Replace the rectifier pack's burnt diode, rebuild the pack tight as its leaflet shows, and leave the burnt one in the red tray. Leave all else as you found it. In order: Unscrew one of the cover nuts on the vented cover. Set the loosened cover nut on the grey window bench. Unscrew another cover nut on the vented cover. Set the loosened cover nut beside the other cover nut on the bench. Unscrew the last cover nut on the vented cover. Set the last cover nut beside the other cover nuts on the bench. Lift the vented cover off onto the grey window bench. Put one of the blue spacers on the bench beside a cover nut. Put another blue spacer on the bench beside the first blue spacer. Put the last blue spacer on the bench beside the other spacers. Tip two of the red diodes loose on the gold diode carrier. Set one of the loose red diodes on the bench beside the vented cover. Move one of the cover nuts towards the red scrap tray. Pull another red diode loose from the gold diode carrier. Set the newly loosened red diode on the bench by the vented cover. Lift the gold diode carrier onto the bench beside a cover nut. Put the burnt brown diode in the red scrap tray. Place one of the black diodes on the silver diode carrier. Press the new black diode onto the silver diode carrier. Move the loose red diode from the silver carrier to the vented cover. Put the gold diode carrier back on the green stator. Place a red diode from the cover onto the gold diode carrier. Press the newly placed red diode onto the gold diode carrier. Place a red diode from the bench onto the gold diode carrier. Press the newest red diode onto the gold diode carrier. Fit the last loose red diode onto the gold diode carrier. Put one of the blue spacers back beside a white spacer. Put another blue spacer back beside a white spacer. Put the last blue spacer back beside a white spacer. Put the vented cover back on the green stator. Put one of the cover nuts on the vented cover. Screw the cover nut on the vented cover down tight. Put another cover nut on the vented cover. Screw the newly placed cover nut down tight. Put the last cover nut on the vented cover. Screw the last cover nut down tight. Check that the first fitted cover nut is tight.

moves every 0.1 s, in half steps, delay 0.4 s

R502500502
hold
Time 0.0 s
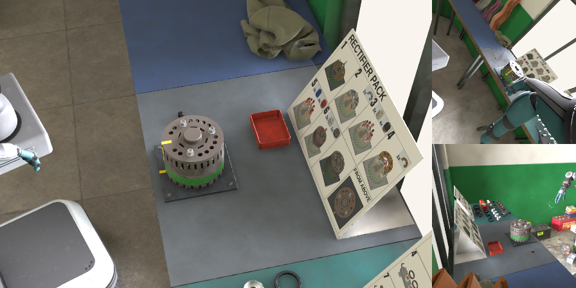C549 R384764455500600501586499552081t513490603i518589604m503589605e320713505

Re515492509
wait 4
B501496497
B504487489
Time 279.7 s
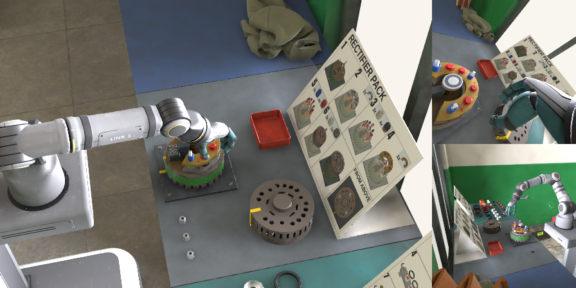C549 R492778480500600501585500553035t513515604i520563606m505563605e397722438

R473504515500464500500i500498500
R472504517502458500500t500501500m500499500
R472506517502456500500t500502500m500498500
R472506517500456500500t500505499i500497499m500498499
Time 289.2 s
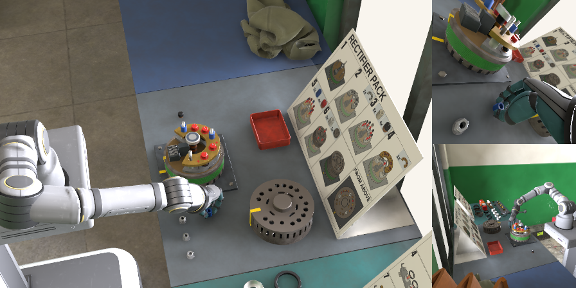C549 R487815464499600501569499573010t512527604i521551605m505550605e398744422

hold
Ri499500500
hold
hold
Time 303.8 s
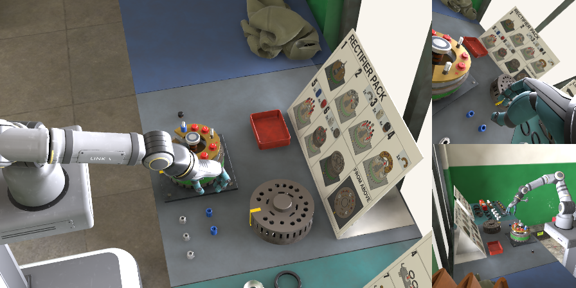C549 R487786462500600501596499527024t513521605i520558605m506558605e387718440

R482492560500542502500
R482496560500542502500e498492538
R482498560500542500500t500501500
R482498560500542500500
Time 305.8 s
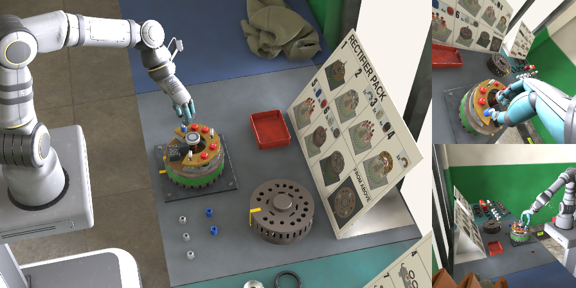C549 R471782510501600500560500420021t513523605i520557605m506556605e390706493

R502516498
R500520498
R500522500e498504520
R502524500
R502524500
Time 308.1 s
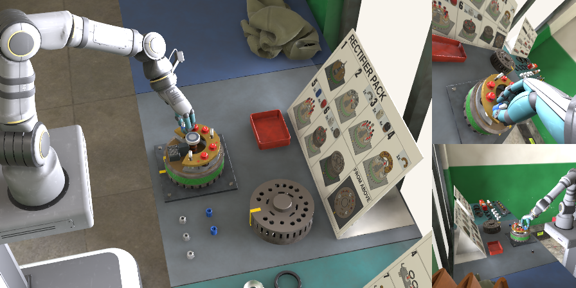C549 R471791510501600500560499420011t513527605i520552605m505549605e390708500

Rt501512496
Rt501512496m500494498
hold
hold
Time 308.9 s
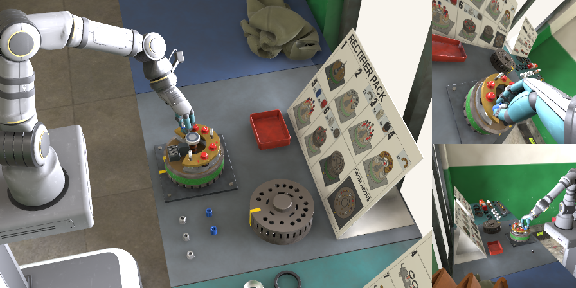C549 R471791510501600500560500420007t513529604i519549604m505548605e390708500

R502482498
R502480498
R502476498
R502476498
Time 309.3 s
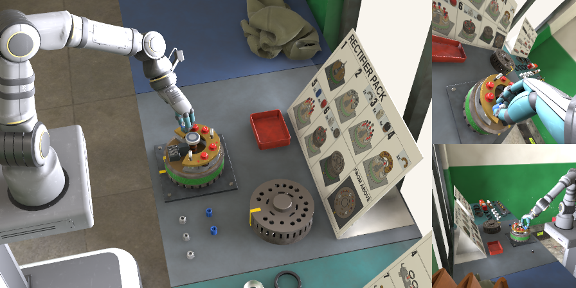C549 R471789510501600500560500420007t513529604i519549604m506548605e390707499

R502476498
R502476498
R502478500
R502480500
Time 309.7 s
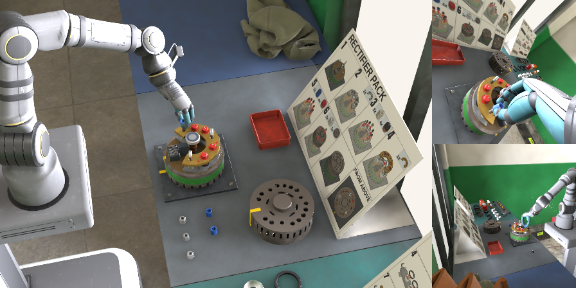C549 R471786510501600500560500420007t513529604i519549604m506548605e390707497

hold
hold
hold
R506498481500494500500
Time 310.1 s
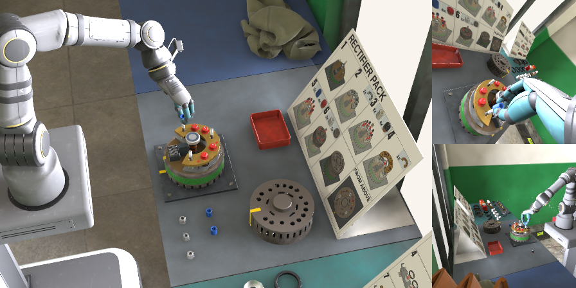C549 R471781510501600500560500420007t513529604i519549605m506549605e389706494

R512498461500488500500
R519498434500478500500
R524500415500470500500
R525500407500466500500m499493497
R525500405500464500500
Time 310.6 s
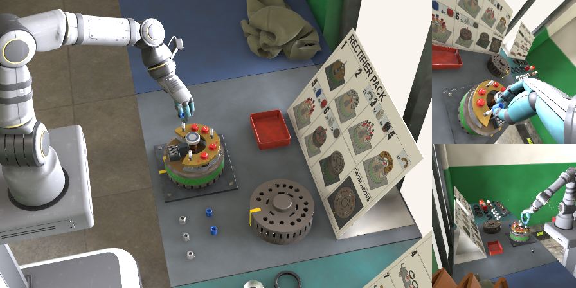C549 R471780509501600500561500421007t513529604i519549605m506549605e389706493

R527500405500462500500e488514401
R527500405500460500500
R527504405500458500500
R529508407500458500500
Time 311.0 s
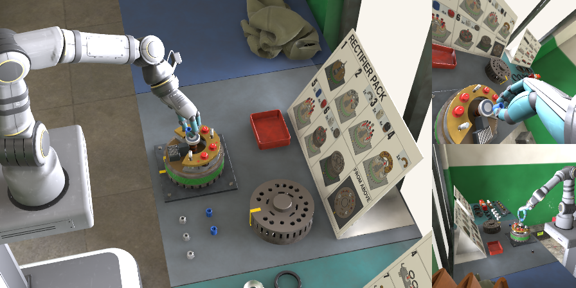C549 R476780493501600501575500434007t513529604i519549605m505548605e389705472

R529514409500458498500
R529518413500458498500t499511497m500494497
R527522413500458498500
R526526415500458500500
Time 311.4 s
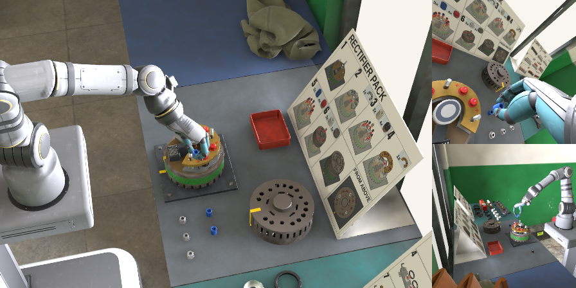C549 R481780476500600501590500456007t514529604i519549605m505548605e387709456

R524530415500458500500
R524532417500456500500
R524538417500458500500
R522548423498460500500
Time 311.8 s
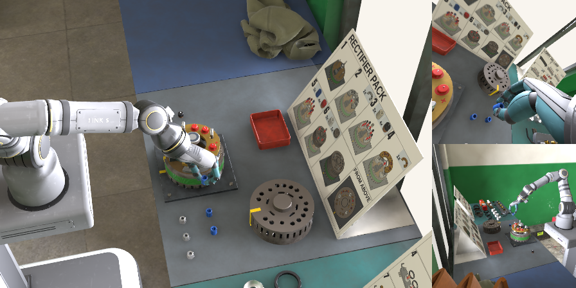C549 R486783462501600502598500479007t513529604i519549605m505548605e386715444

R516566444498470498500
R511582467498482498500
R507592485500492500500e514544478
R503590494
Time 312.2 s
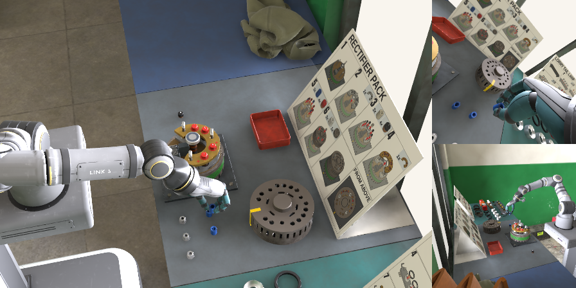C549 R490789447500600502600500506007t513529604i519549605m505548605e387730428

R502568500
R500542500
R500524502
R500518502
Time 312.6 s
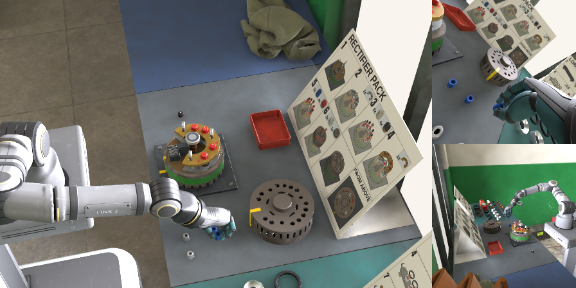C549 R492803439500600502598500520007t513529604i519549605m505548605e390742422

R502512502
R500508500
R500504500
hold
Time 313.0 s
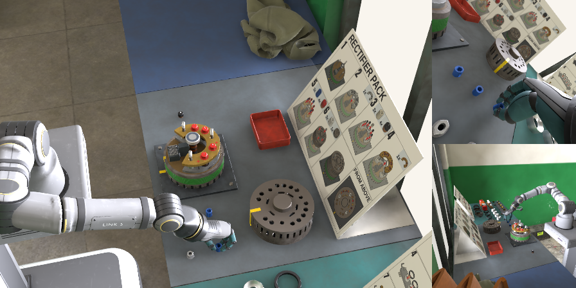C549 R492813438500600502598500520007t513529604i519549605m505548605e392745420

hold
Rt500506498i500498499m500497498
Rt500501500i500500501m500500501
Rt500499500i500501500m500501500
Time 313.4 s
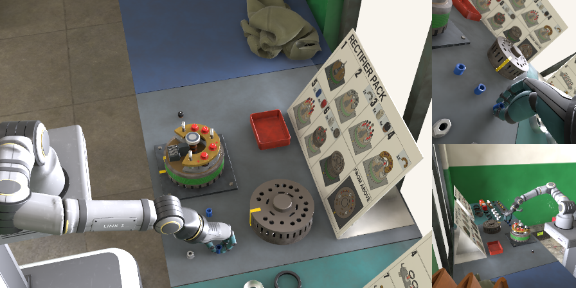C549 R492815439500600502598500520007t513529604i520549605m505548605e392745420

Rt500498500i500502500m500502500
Rt500498500i500502500m500502500
Rt500497500i500503500m500503500
Rt500494500i500507500m500508500
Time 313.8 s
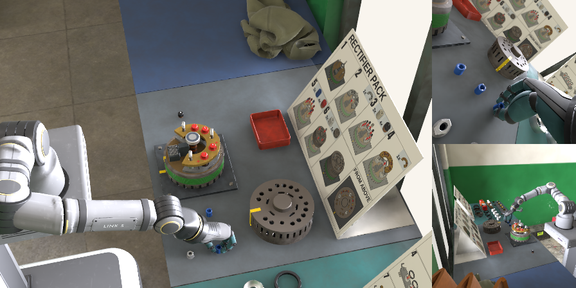C549 R492815439500600502598500520009t513528605i520550605m505549605e392745420

Ri500506500
Rt500496500i500504500
hold
hold
hold
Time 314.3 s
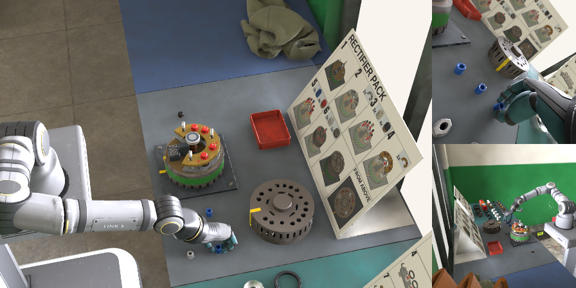C549 R492815439500600502598500520016t513525605i520554605m505553605e392745420

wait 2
R502494500
R502488502
R500480502
R500474502
R500472500
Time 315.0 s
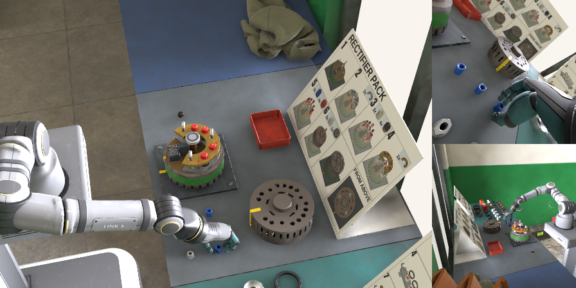C549 R492815439500600502598500520024t513521605i520558605m505558605e392745420

R502474500e494500501
hold
hold
R500498502
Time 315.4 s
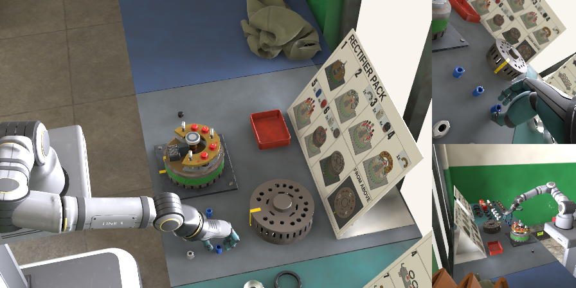C549 R492812439500600502598500520024t513521605i520558605m505558605e392744421

hold
hold
R501482506500494500500t500498500i500502500m500502500
R499462512500488500500t500497500i500503500
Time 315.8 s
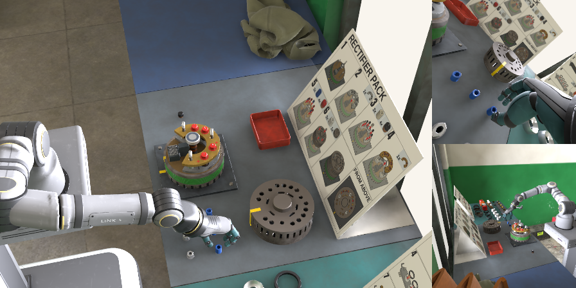C549 R492809439500600502598500520024t513521605i520558605m505558605e391744421

R496438522500480500500t500494500i500506500m500505500
R495422531500474500500t500497500i500502500m500502500
R494418539500466500500t500493500i500506500m500507500
R493422547500462500500t500498500i500502500m500502500e508508495
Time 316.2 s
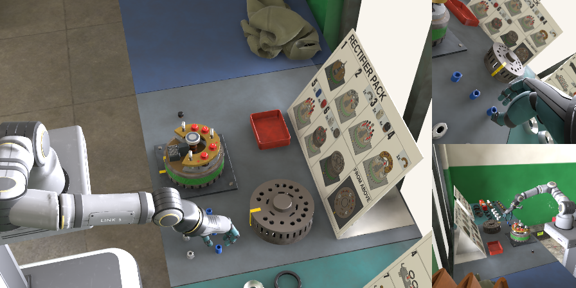C549 R492808439500600502598500521025t513521605i520558605m505558605e391744421

R491436553500460500500t500493500i500507500m500507500
R492450555500458500500t500498500i500502500m500501500
R492462557500458500500t500493500i500506500m500506500
R492466559500458502500t500498500i500501500m500502500
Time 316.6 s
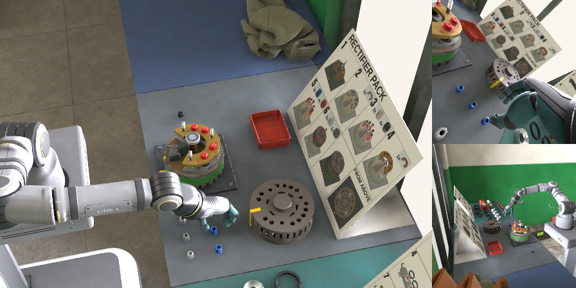C549 R491795444500600502593499536034t513516605i520563605m505563605e390743421

R492470561500458502500t500493500i500506500m500507500
R492474561502458500500t500498500i500502500m500502500
R492480561502458500500t500493500i500507500m500507500e539516506
R492482561500458500500t500497500i500503500m500502500
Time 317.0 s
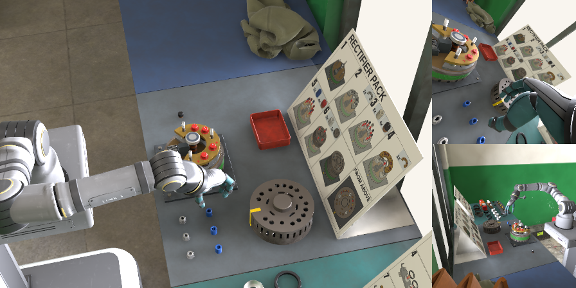C549 R489784456500600501578499562047t512510605i520569605m505569605e394745421

R492486561500458500500t500492500i500507500m500507500
R492490563500458500500t500497500i500502500m500503500
R492496561500458500500t500493500i500507500m500507500
R492498561500458500500t500497500i500503500m500503500
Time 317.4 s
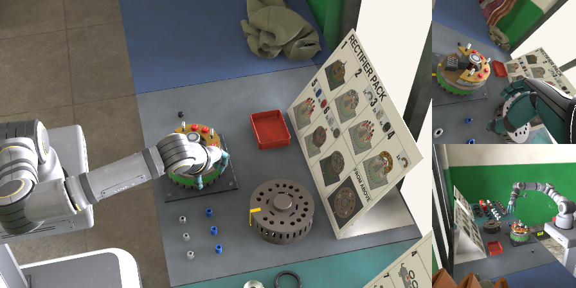C549 R488780466500600501561499579054t512506605i520573605m505573605e399747421

R492500559500458500500t500494500i500506500m500506500
R490502559500458502500t500497500e548516521
R490504561500458502500t500496499i500505500m500505500
R490506561500458500500
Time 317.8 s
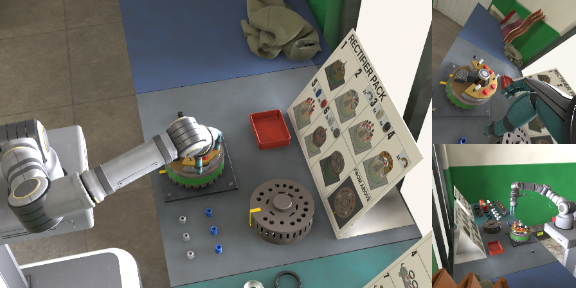C549 R486778478499600501538499593067t512499605i520579605m505579605e407748424

R490506561500458500500t501496499i500503499m500504500
R490508557502460500500m500502500
R491510549500466500500i500502499m500503500
R494508537500474500500
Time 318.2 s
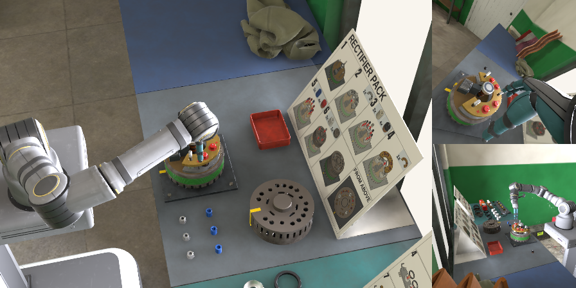C549 R484778489499600501512500599079t512494605i520585605m505585605e416750428

R496504522t500499500
R499502508500494500500
hold
hold
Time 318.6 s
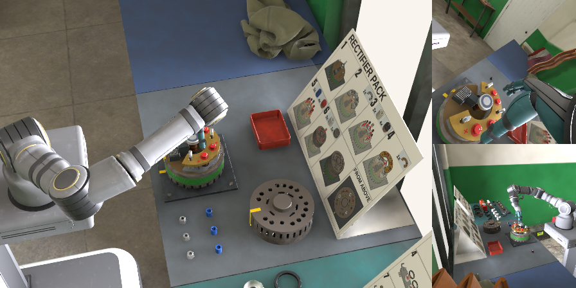C549 R482780499499600501486499599081t513490603i520588604m505588605e424752433

hold
Ri500501500
Rt500495498i499507497m500504498
Rt500487493i498514492m499511494
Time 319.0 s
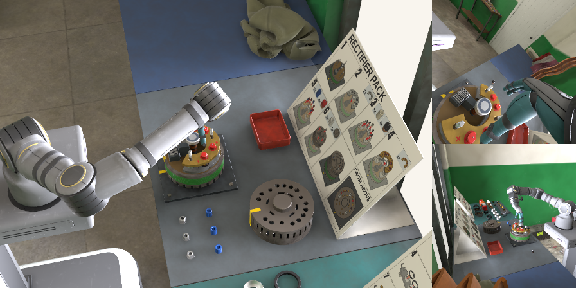C549 R481780502499600500479500598081t513489603i520589604m505590605e426752435

Rt498483489i498517488m499516490
Rt499484488i498515488m498515489
Rt500490492i499510491m499512491
Rt501495495i500505495
Rm500503497
Rt500500499
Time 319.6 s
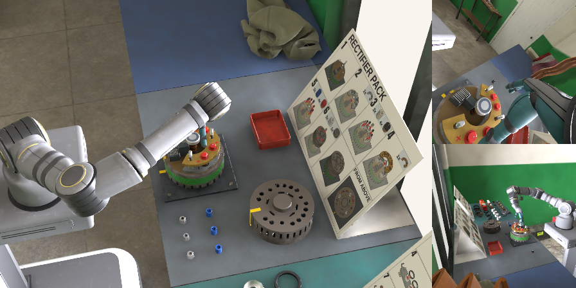C549 R481780502499600500480500598081t513478598i519601599m505599600e426752435

Ri500499501
Rt499504504i501494505m500497503
Rt502510509i501488510m501491508
Rt501516512i502483512m502484512
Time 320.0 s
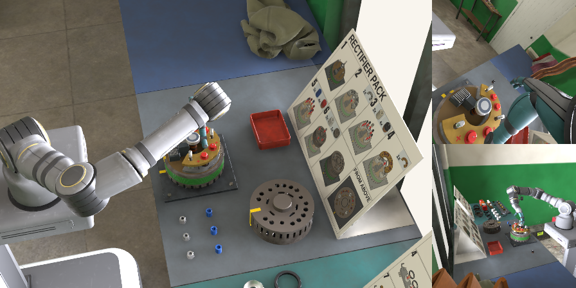C549 R481780502499600500480500598081t513469589i518610590m504611591e426752435

Rt500517510i501484510m502482511
Rm501487507
hold
hold
